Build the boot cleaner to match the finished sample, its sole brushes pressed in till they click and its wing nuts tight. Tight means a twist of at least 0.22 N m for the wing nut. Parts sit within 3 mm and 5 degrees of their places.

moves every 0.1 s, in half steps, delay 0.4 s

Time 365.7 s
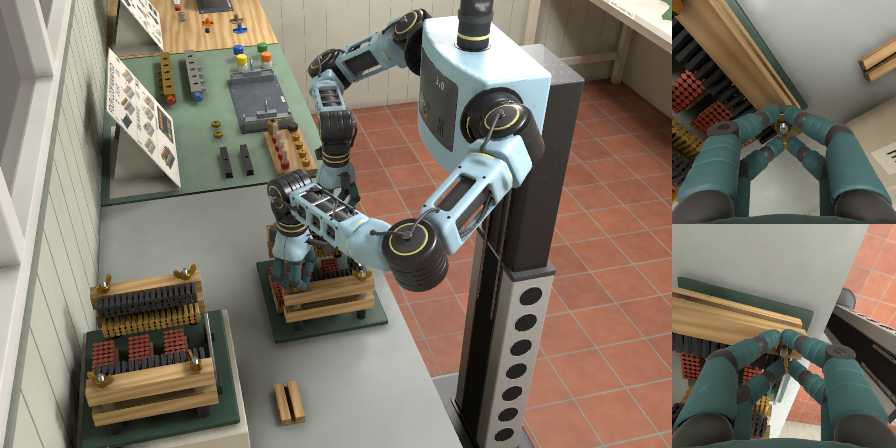C536 R495738598500600500592500539000t518490630i519504630m481510630r481496630e493688674 L474739536500600500452500412000t519505629i519491631m481495630r481509630e527678481

R502500500500640500500 L502496500500638500500
R502500500500608500500 L502496500500608500500
R502498500500572500500 L502496500500574500500
R502498500500546500500 L502496500500548502500
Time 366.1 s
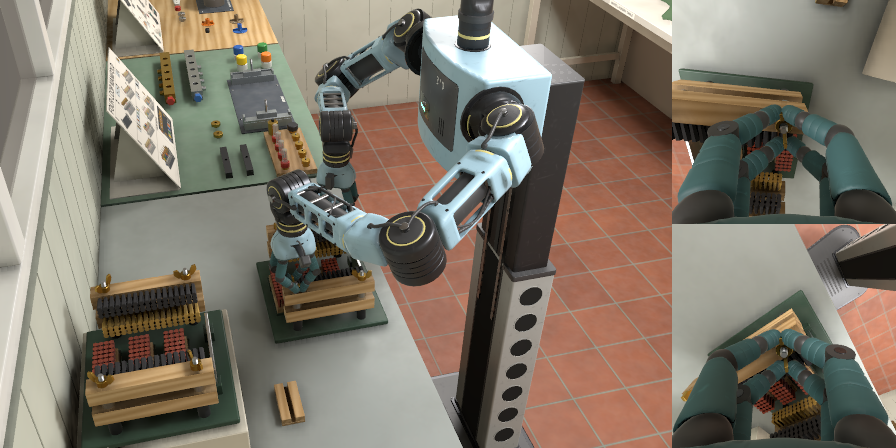C536 R495738598500600500590500457000t518490630i519504630m481510630r481496630e497693673 L474739536500600500403500477000t519505629i519491631m481495630r481509630e526674481

R502498500500536500500 L502496500500536502500
R502498500500534500500e500504496 L502496500500532502500
R502498500500532500500 L502496500500532500500
R502498500502532500500 L502496500500532500500t500481489i500532478e496490500
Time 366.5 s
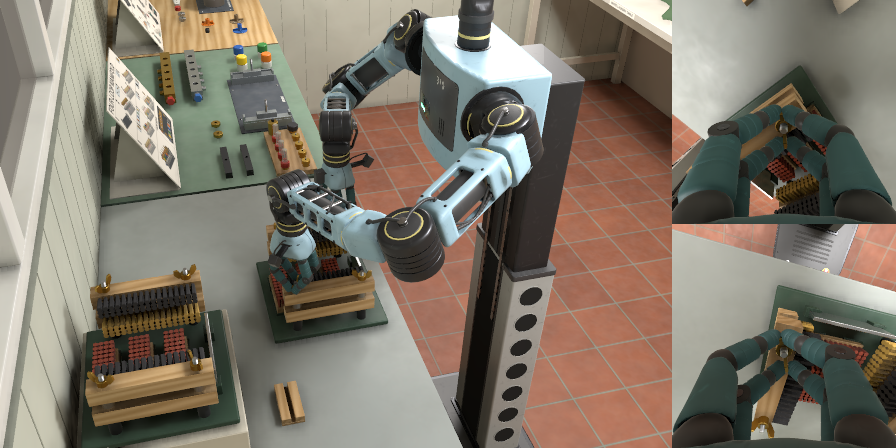C536 R495738598500600500543500410000t518490630i519504630m481510630r481496630e501698672 L474739536500600500410500543000t519505629i519491631m481495630r481509630e525672481

R502498500500532500500e514516492 L504496510500536500500e478448504
R502498500500530500500e524526488 L504496504500530500500e464394508
L502496500e468400510
R502498500500510500500 L502496498500508500500e482438508
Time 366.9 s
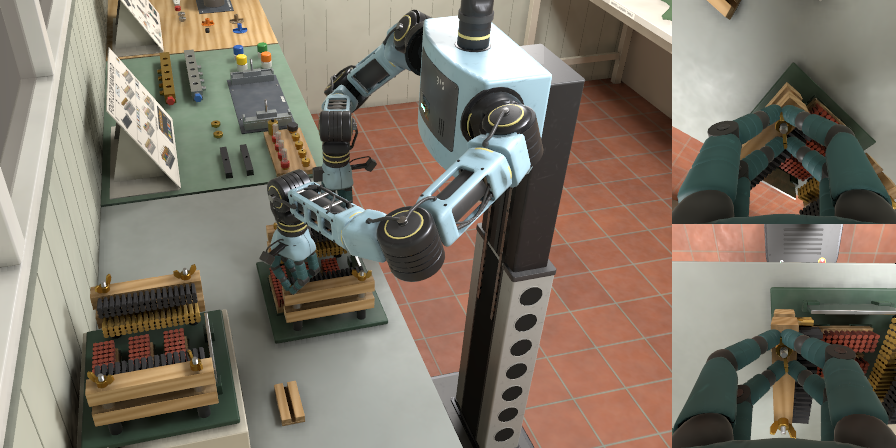C536 R495738598500600500523500403000t518490630i519504630m481510630r481496630e502699672 L474739536500600500421500561000t519505629i519491631m481495630r481509630e525672480

Le494478504
hold
hold
hold
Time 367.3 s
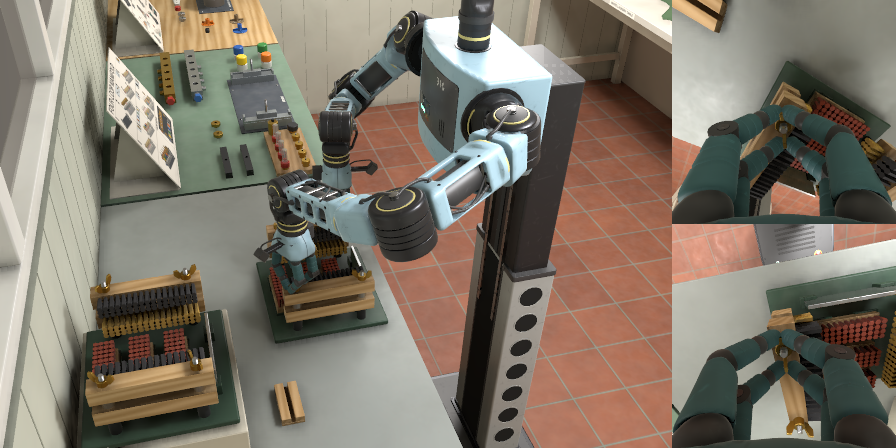C536 R495738598500600500507500400000t518490630i519504630m481509630r481496630e505702671 L474739536500600500432500574000t519505629i519491631m481495630r481508630e521660481

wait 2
L502494500e498488500
Le498492502
Re502502498
hold
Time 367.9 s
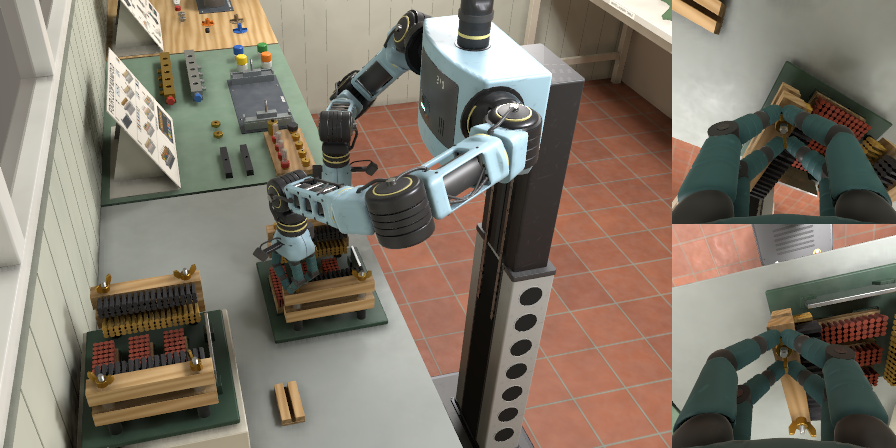C536 R495739598500600500505500400000t518490630i519504630m481509630r481496630e506703670 L474739536500600500433500574000t519505630i519491631m481495630r481508630e520657481

hold
hold
Rt500513494i500481488m500478488r500521487 L502494500500498500500t500488493i500523487m500520488r500479488
R502498500500496500500t500503499i500495498m500495498r500505498 L502494500500496500500t500497499i500506498m500505498r500495498
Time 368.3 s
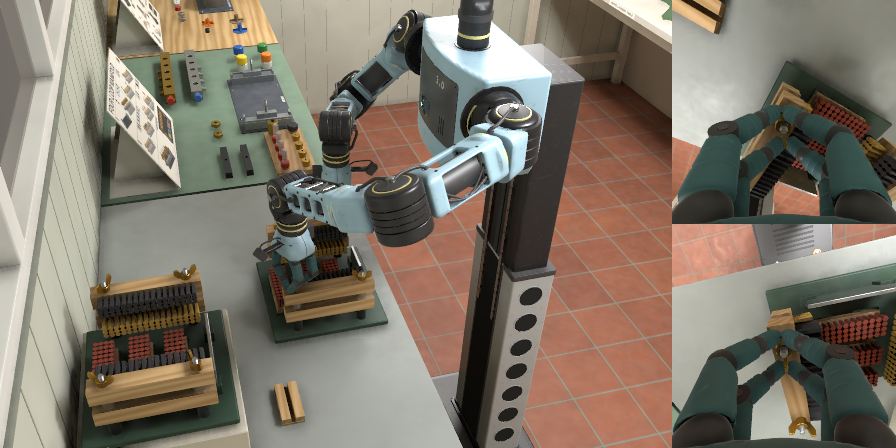C536 R495739598500600500505500400000t518490630i519504630m481509630r481496630e506703670 L474739536500600500433500574000t519505630i519491631m481495630r481508630e520656482

R502498500500484500500t500498500i500502500m500502500r500498500 L502494500500484500500t500501500i500498500m500498500r500502500
R502498500500464500500t500497500i500503500m500504500r500497500 L502494500500466502500t500503500i500496500m500497500r500503500
R502498500500426500500t500493500i500509500m500507500r500492500 L504496500500426502500t500507500i500494500m500494500r500506500e498496502
R502498500500390500500t500485501i500520500m500514500r500480499 L504496500500388500500t500519500i500485500m500482500r500516500
